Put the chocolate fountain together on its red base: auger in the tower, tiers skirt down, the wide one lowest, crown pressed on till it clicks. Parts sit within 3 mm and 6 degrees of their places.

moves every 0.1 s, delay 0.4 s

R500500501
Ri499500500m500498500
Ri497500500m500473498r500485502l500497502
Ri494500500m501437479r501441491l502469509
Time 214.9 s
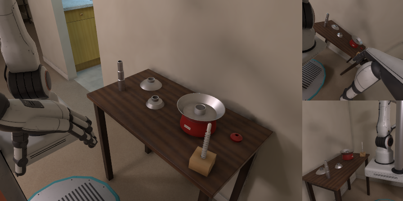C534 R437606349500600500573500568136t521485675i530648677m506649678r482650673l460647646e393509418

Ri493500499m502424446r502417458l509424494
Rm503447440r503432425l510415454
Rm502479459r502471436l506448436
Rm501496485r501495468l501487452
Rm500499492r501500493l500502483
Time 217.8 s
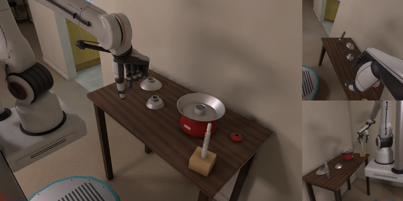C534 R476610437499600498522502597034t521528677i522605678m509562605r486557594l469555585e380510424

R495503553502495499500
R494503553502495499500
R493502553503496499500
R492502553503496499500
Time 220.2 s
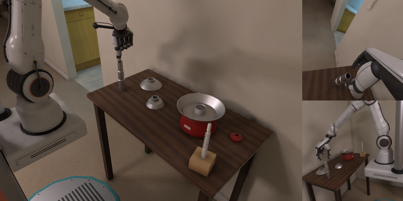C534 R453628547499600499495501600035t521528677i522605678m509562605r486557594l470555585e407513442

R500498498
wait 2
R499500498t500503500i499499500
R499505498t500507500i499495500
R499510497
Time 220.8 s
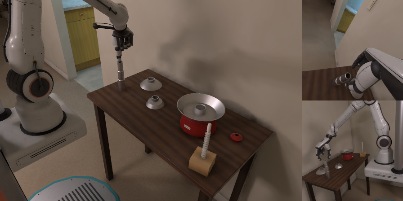C534 R453628546499600500495500600035t521528677i522605678m509562605r486557594l470555585e407513441

R500514498t500506500i500494500
R501515499501500499500t500506500i500494500
R500515499t500505500i500494500
R500513498t500505500i500494500
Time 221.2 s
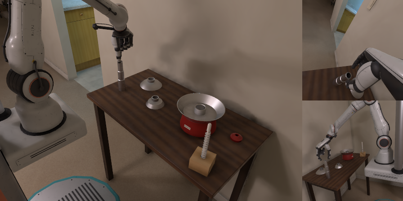C534 R453629546499600500495500600029t521532677i521603678m509561605r486557594l470555585e407513442

R500509498t500506500i500493500
R501506498i500493500
R501503499t500506499i501493499
R500501499t500505498i500494498
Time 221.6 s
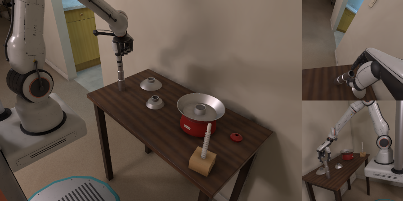C534 R453636546500600500495500600019t521539677i521596678m509561605r486557594l470555585e409514444

Rt501516495i502485495m500500497r500501497l500501497
Rt502525492i503476492m500500495r500500496l501500496
R500500499t503528491i505473491r500500496l501501496
Rm500500495r500500496l501501496
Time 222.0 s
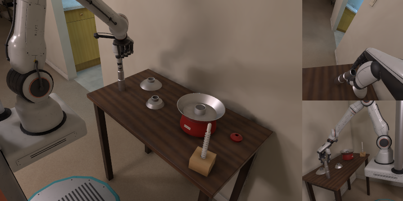C534 R454639546500600500495500600012t521543677i522590679m509561605r486557594l470555585e410514445

R500498499m500500496r500500496l501501496
R500492499m500500496r500501496
R502484498m500500496r500501496l500501497
R506479494500501500500
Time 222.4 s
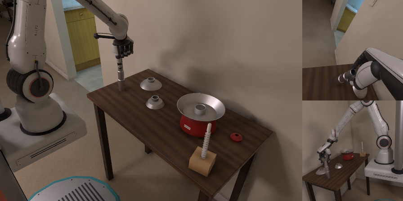C534 R453639546500600500495500600010t522544676i522589678m509562601r486557589l470556581e410514446

R511479489m500500496r500501496l500501497
R518482482500502500500m500500496l500501497
R526484476500503500500
R533485471499503501500m500501497r499502498l500501498
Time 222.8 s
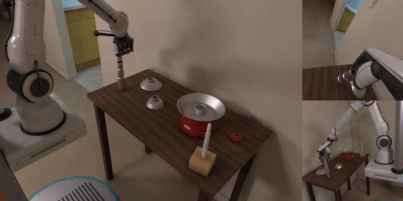C534 R455633545500600500496500600010t522545677i523589678m509562594r486558584l470558576e408513443

R538484468499503501500
R540485466499504500500
R539485466499504500500
R539484466499504500500
